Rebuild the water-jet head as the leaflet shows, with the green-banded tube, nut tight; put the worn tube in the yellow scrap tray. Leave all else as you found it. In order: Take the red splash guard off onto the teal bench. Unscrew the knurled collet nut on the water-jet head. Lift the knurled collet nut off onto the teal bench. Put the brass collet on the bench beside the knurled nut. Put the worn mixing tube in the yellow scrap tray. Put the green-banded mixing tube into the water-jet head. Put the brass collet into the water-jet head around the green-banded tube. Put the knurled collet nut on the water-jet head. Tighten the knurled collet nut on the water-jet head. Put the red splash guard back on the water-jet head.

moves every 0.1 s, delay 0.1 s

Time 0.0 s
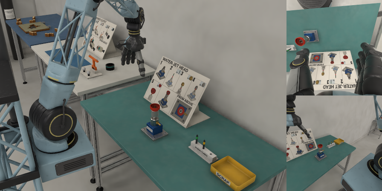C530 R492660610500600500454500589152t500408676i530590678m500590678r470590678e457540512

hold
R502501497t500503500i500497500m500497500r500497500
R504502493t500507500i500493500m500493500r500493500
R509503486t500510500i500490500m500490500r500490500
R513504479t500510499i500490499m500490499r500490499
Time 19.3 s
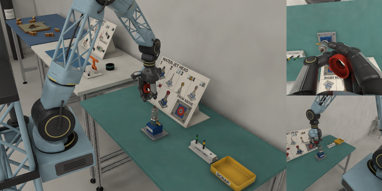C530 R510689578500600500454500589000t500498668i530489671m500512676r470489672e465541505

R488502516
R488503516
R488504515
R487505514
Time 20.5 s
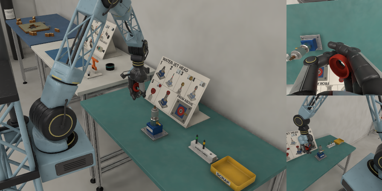C530 R496698596500600500454500589000t500498668i530489671m500512676r470489672e467547519

R491515511
R492516509
R492517508
R493518507
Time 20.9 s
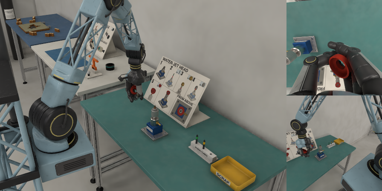C530 R492705600500600500454500589000t500498668i530489671m500512676r470489672e468551525

R494519506
R496519505
R497520504
R498519503
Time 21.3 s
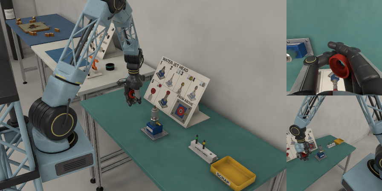C530 R490713602500600500454500589000t500498668i530489671m500512676r470489672e470555531

R498520501
R499519501
R500520500
R501519500
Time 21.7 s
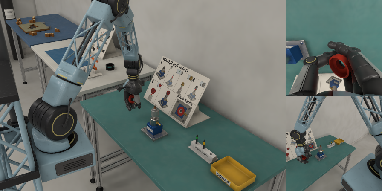C530 R490722603500600500454500589000t500499668i530489671m500512676r470489672e473559536

R500519500
R499519501
R500517500
R500515500
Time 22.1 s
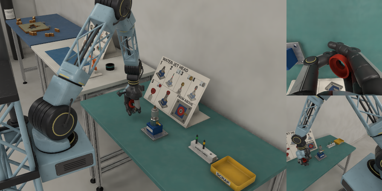C530 R490730603500600500454500589000t500499668i530489671m500512676r470489672e475564541

R500510499
R499506499
hold
hold
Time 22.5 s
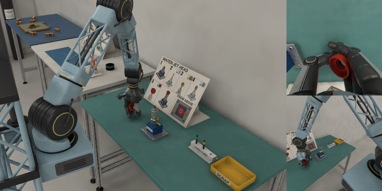C530 R490733603500600500454500589000t500499668i530489671m500512676r470489672e475566542

hold
R500501500t500504498i500503501m500492497r500503501
R501502500t500494502i500514504m500499499r500515504
R501502500t500482507i500523506m500507502r500521505
Rt500479507i500527505m500510502r500526505
R500500499i500520503r500520503
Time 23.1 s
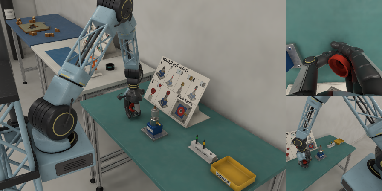C530 R490733603500600500454500589003t500489672i530506676m500515677r470505676e476566543

hold
hold
R500500500
hold
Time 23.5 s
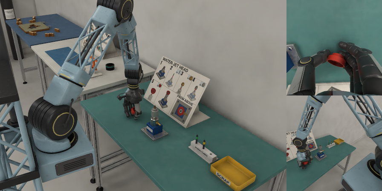C530 R490733603500600500454500589021t500477675i530521678m500521678r470521678e476566543

hold
Rt500498500i500501500m500501500r500501500
Rt500495500i500505500m500505500r500505500
Rt500492500i500508500m500508500r500508500
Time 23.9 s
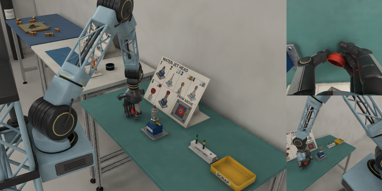C530 R490733603500600500454500589023t500476676i530522678m500522678r470522678e476566543

Rt500490500i500510500m500510500r500510500
Rt500489500i500511500m500511500r500511500
Rt500488500i500511500m500511500r500511500
Rt500488500i500511500m500511500r500512500
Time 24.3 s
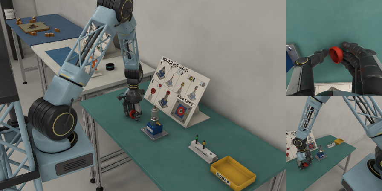C530 R490733603500600500454500589046t500465676i530534678m500534678r470534678e476566543

Rt500488500i500511500m500511500r500512500
Rt500490500i500509500m500509500r500509500
hold
hold
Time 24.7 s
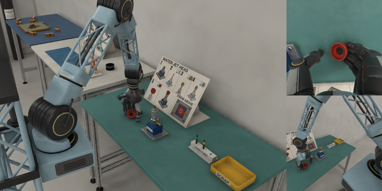C530 R490733603500600500454500589071t500452676i530546678m500546678r470547678e476566543

hold
hold
hold
R499500502
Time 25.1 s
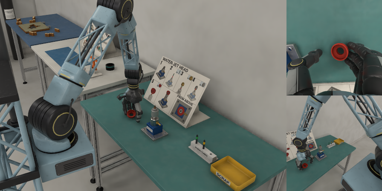C530 R490733603500600500454500589074t500450676i530548678m500548678r470548678e476566543

R498499505
R496499508
R495498509
R495493508
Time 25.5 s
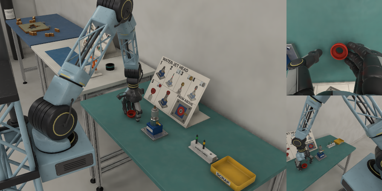C530 R489733605500600500454500589075t500450676i530548678m500548678r470548678e475567544

R496487506
R499484503
R501484500
R502484499
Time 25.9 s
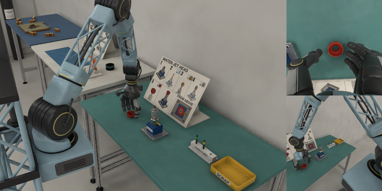C530 R488728607500600500454500589075t500450676i530548678m500548678r470548678e473564542

R501483499
R500485500
R500489501
R500492500
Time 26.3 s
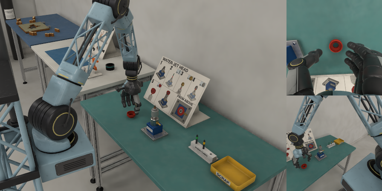C530 R488722607500600500454500589075t500450676i530548678m500548678r470548678e472561539

R500495500
hold
hold
hold
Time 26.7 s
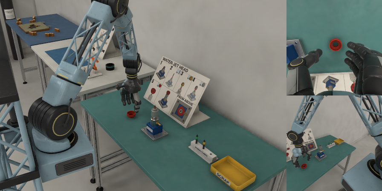C530 R488720607500600500454500589075t500450676i530548678m500548678r470548678e471560537

R500496499500505500500
R500492499500511500500
R501486499500518500500
R501481499500524500500
